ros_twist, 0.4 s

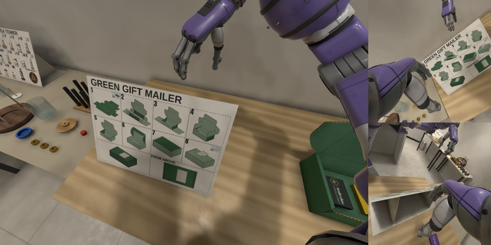R 458 -173 1077, 0 1 -100, -6 100 1, 80, tips 15 -1 125, 24 94 126, 7 95 126, -10 40 66. L 375 242 1133, 0 0 -100, -77 64 0, 69, tips 15 -5 125, 24 -89 125, 6 -89 125, -10 -40 66. Base. Head -20 52. Camera 169 -26 1264, 58 -21 -79, -34 -94 0

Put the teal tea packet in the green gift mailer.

right_twist: {linear: {x: 0.132, y: -0.088, z: -0.166}, angular: {x: -0.02, y: 0.01, z: 0.07}}
right_gripper: {position: 0.080}
right_thumb: {thumb_x: 0.000, thumb_y: 0.000, thumb_z: 0.000}
right_index: {index_x: 0.000, index_y: 0.000, index_z: 0.000}
right_middle: {middle_x: 0.000, middle_y: 0.000, middle_z: 0.000}
right_ring: {ring_x: 0.000, ring_y: 0.000, ring_z: 0.000}
left_twist: {linear: {x: 0.000, y: 0.000, z: 0.000}, angular: {x: 0.00, y: 0.00, z: 0.00}}
left_gripper: {position: 0.069}
left_thumb: {thumb_x: 0.000, thumb_y: 0.000, thumb_z: 0.000}
left_index: {index_x: 0.000, index_y: 0.000, index_z: 0.000}
left_middle: {middle_x: 0.000, middle_y: 0.000, middle_z: 0.000}
left_ring: {ring_x: 0.000, ring_y: 0.000, ring_z: 0.000}
cmd_vel: {linear: {x: 0.000, y: 0.000}, angular: {z: 0.000}}
head: {pan: 0.00, tilt: 0.00}
